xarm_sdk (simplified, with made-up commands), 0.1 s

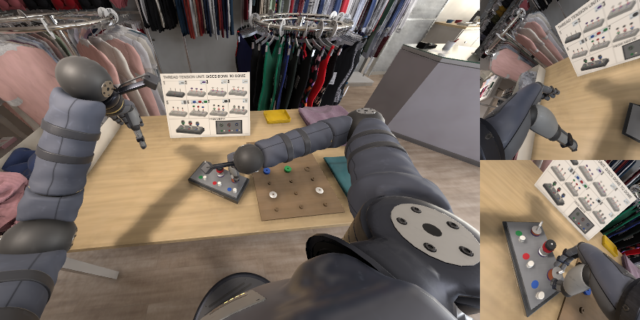R 445 -189 68, 0 0 -100, 97 -25 0, 23, tips 15 27 125, 24 66 126, 6 65 125, -10 40 64, -22 40 58. L 609 47 237, 0 0 -100, -100 0 0, 96, tips 15 12 123, 21 -106 124, 4 -106 125, -13 -107 122, -28 -104 102. Base. Camera 120 -37 546, 59 -32 -74, -47 -88 0
right.set_servo_cartesian([444.7, -189.4, 67.9, -179.9, -0.1, 75.8])
right.set_gripper_position(203)
right.move_thumb(15.2, 27.4, 124.6)
right.move_index(24.1, 65.6, 125.8)
right.move_middle(6.3, 65.1, 125.3)
right.move_ring(-9.7, 40.1, 64.1)
right.move_little(-21.7, 39.5, 58.1)
left.set_servo_cartesian([609.1, 47.0, 237.5, 179.9, 0.0, -90.0])
left.set_gripper_position(850)
left.move_thumb(15.0, 12.0, 123.1)
left.move_index(21.1, -105.6, 124.2)
left.move_middle(4.0, -106.2, 125.3)
left.move_ring(-12.6, -106.9, 121.5)
left.move_little(-28.1, -104.4, 102.2)
base.move(0.0, 0.0, 0.0)

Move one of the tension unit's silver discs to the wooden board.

right.set_servo_cartesian([444.8, -189.5, 76.7, -179.9, 0.0, 75.8])
right.set_gripper_position(184)
right.move_thumb(15.3, 29.4, 124.2)
right.move_index(23.8, 64.2, 125.4)
right.move_middle(6.3, 64.3, 124.2)
right.move_ring(-9.7, 40.2, 65.0)
right.move_little(-21.5, 39.6, 58.4)
